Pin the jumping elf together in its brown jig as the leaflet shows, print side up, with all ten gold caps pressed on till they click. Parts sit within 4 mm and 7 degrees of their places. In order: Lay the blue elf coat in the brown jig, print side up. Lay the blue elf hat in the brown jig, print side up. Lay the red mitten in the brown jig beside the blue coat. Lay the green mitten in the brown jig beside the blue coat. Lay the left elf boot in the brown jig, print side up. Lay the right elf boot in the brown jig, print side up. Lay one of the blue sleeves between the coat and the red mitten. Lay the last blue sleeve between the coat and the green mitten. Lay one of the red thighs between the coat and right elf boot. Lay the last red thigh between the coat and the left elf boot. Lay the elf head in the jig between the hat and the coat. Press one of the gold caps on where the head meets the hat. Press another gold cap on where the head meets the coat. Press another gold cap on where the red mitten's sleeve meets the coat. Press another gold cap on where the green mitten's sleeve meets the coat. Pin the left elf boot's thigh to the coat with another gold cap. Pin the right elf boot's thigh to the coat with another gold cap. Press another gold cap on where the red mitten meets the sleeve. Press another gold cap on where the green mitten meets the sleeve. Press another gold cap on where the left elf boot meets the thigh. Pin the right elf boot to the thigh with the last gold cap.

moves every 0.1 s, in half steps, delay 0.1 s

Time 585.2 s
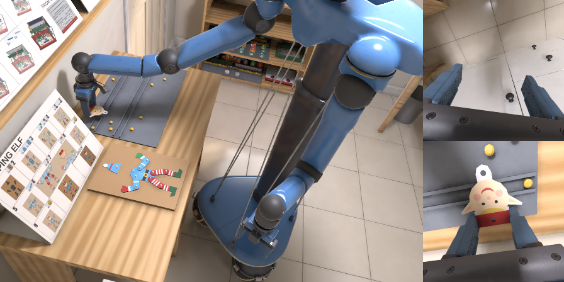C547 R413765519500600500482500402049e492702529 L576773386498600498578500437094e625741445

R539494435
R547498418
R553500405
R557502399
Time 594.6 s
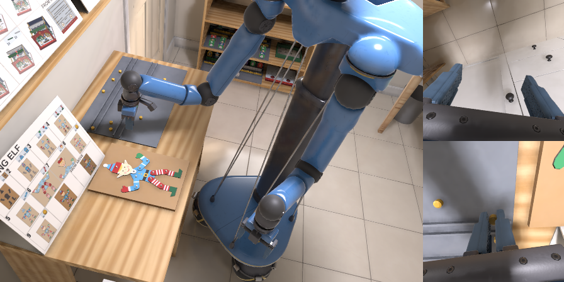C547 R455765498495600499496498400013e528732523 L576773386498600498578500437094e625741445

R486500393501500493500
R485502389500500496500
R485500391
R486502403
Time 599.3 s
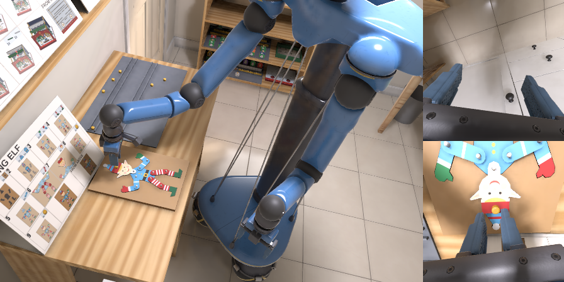C547 R449764458500600500496500400025e515716503 L576773385498600498577500437094e625741445

R483498573
R478498590
R474500601
R472500601
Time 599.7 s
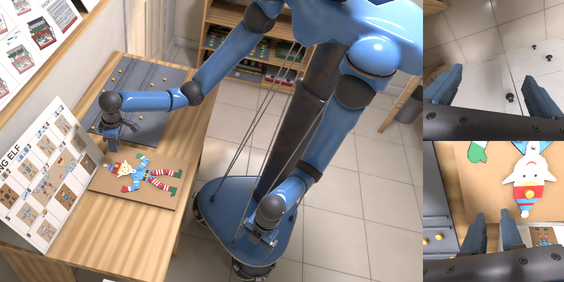C547 R444764477500600500496500400025e515721512 L576773385498600498577500437094e625741445

R474500601
R473502603
R471504604
R475508594
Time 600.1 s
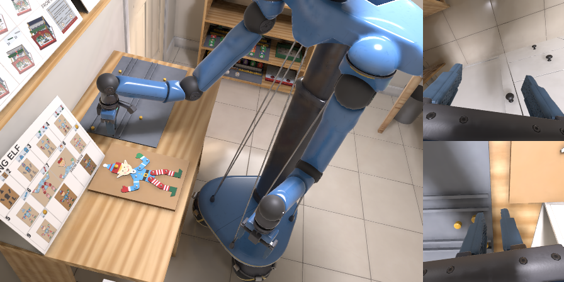C547 R438765500500600500496500400025e513722522 L576773385498600498578500437094e625741445

R480512579
R485514557
R492514536
R495514519
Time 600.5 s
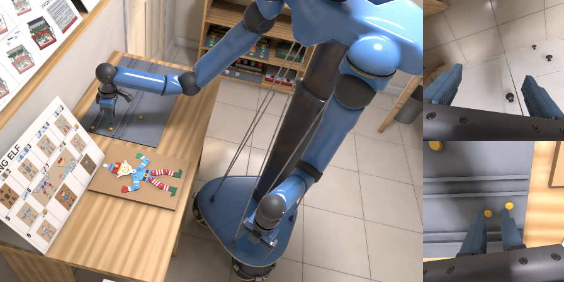C547 R435768513500600500496500400025e512723528 L576773386498600498578500437094e625741445

R498514510
hold
hold
hold
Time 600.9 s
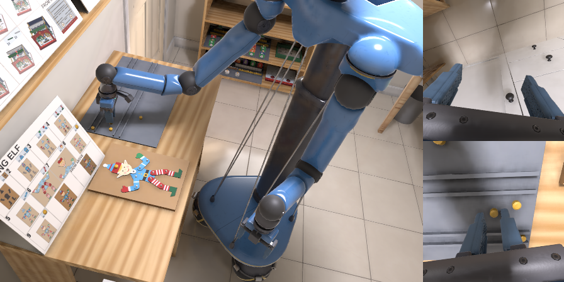C547 R434769514500600500496500400025e512723529 L576773385498600498578500437094e625741445

R500508500
R500518500
R501522497
R501520497
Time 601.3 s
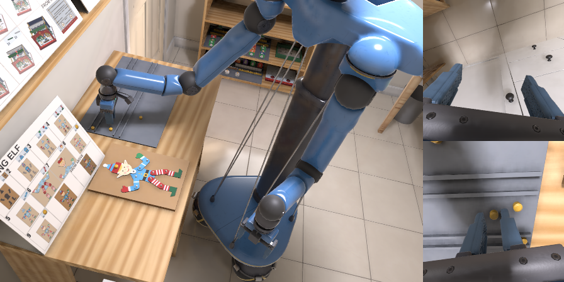C547 R434773514500600500496500400025e512723528 L576773385498600498577500437094e625741445

R502514499
R501508502
R500504500
hold
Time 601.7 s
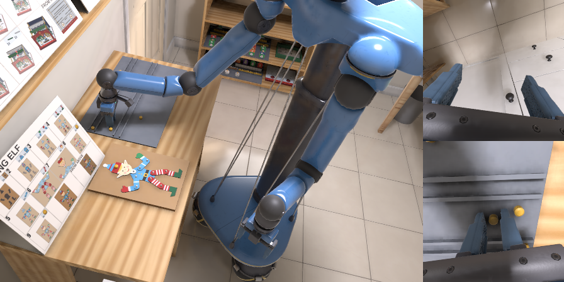C547 R434775514500600500496500400025e513723529 L576773385498600498578500437094e625741445

hold
hold
R501498502500498500475
hold
hold
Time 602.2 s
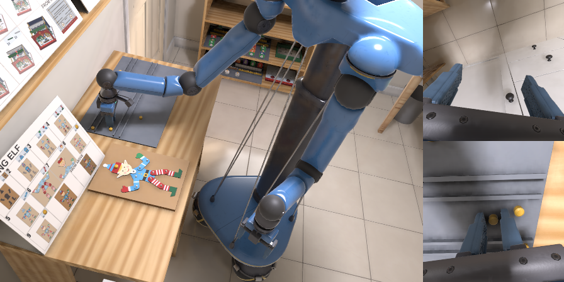C547 R434775514500600500497500400025e513723529 L576773385498600498578500437094e625741445

hold
hold
hold
R500498500
R499492498
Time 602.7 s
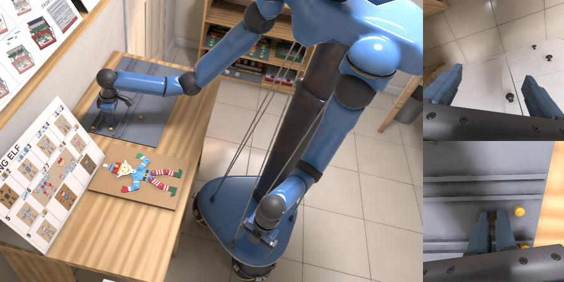C547 R434775514500600500497500400013e513723529 L576773385498600498578500437094e625741445

R499484498
R502478499
R503472501
R500468500
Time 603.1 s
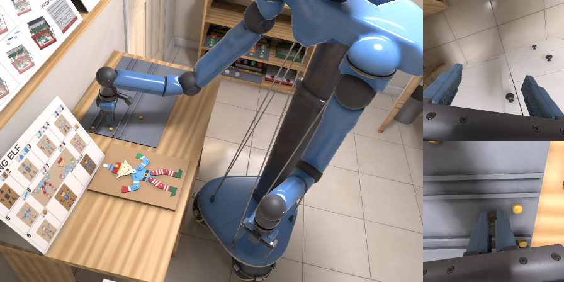C547 R434771514500600500497500400013e513723528 L576773385498600498578500437094e625741445

R498474501
R500488500
hold
hold
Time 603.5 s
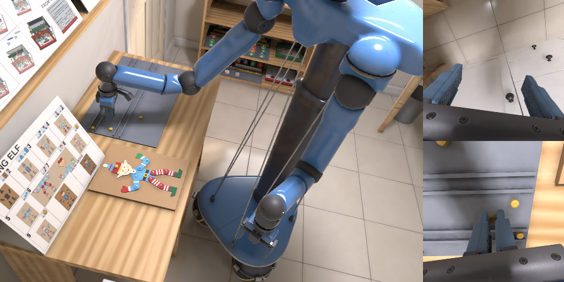C547 R434767514500600500497500400013e512723528 L576773385498600498578500437094e625741445

R506492489500494500500
R515486474500484500500
R524486455500472500500
R531492441500462500500
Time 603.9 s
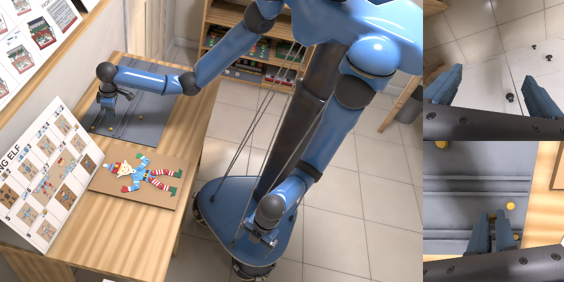C547 R437765510500600500506500400013e514723526 L576773386498600498578500437094e625741445

R537496425499452498500
R543498414499444498500
R545498408500440500500
R545498408500440500500
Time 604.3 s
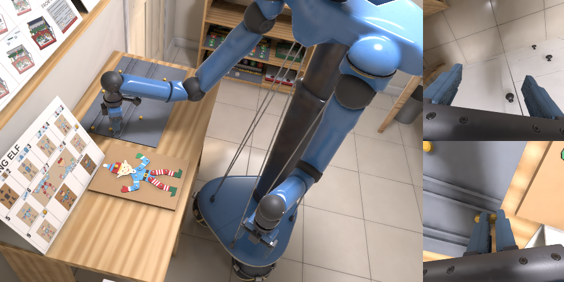C547 R445764493500600500543500410013e518725519 L576773385498600498578500437094e625741445

R548498409499440498500
R548496409499442498500
R548498409498442501500
R548502409498442501500
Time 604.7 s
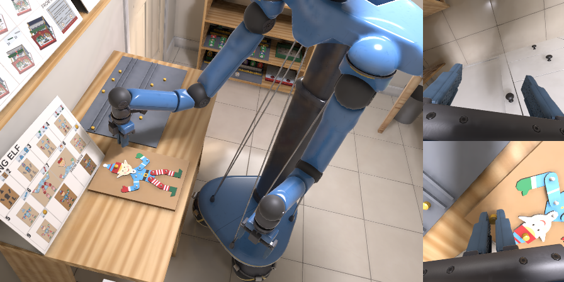C547 R456764472500600500579500438013e523725511 L576773385498600498578500437094e625741445

R544510420500448500500
R537512434500458500500
R525514452499470498500
R514514468499478498500
